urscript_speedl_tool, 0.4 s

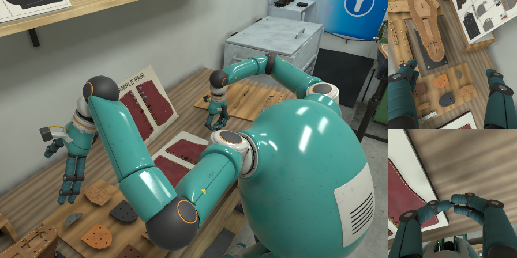R 97 727 1014, 0 100 0, 75 0 66, 1, tips 0 -11 130, 12 6 130, -12 9 131. L -319 482 489, -54 82 -18, -55 -19 81, 126, tips 0 75 145, 12 -74 147, -12 -74 147. Base. Camera 1611, 0 58 81, 100 0 0

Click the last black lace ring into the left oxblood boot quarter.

speedl(in_tool([-0.035, -0.273, 0.001, -0.01, -0.01, -0.52]), a=5) # right
rq_move(255) # right
set_thumb([0.000, 0.000, 0.000]) # right
set_index([0.000, 0.000, 0.000]) # right
set_middle([0.000, 0.000, 0.000]) # right
speedl(in_tool([0.000, 0.000, 0.000, 0.00, 0.00, 0.00]), a=5) # left
rq_move(0) # left
set_thumb([0.000, 0.000, 0.000]) # left
set_index([0.000, 0.000, 0.000]) # left
set_middle([0.000, 0.000, 0.000]) # left
set_base([0.000, 0.000, 0.000])
